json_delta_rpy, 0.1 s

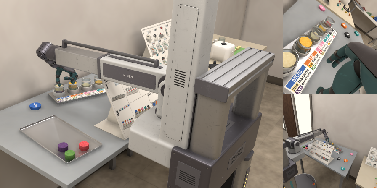R 744 -62 123, 0 0 -100, -29 -96 0, 58, tips 15 11 122, 24 84 123, 6 84 123, -9 31 78, -18 32 70. Base. Camera -549 1120 914, 51 -74 -44, -80 -59 6

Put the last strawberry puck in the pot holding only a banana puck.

{"arm": {"position": {"x": -10.7, "y": 18.2, "z": 1.3}, "grip": 0.63}}
